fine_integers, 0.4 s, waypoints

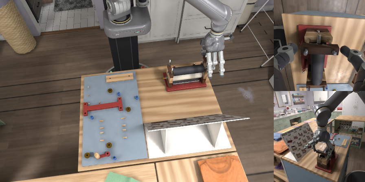R 452 440 182, 6 0 -100, 100 0 6, 96, tips 0 -61 176, 30 124 157, 0 58 178, -30 124 157. Base. Camera 1158 -5 1055, -54 4 -84, 13 99 -4
45198,44026,18180,21869,21923,591,9615,0,-6095,17604,3034,12444,15690,0,5850,17839,-3034,12430,15736,0,0,0

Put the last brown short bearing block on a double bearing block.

45261,44009,18179,21864,21923,612,8700,0,-5495,17604,3034,12500,15646,0,5450,17839,-3034,12479,15729,0,0,-1
